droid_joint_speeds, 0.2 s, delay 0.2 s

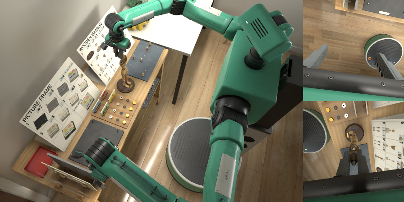R joints 94 11 -84 72 -88 98 155, 658 12 324, -1 0 -100, 100 -5 -1, 15. L joints 11 104 -3 106 105 -94 15, 436 564 365, 0 0 -100, 0 -100 0, 110. Torso joints 649. Base. Camera 245 717 1252, 15 -48 -86, -93 -36 4

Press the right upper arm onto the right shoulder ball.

[-0.02, 0.01, -0.01, 0.02, -0.01, -0.02, 0.00, 1.00, -0.02, 0.00, 0.02, 0.00, 0.00, 0.00, 0.00, 0.00, 0.000, 0.000, 0.000, 0.00]
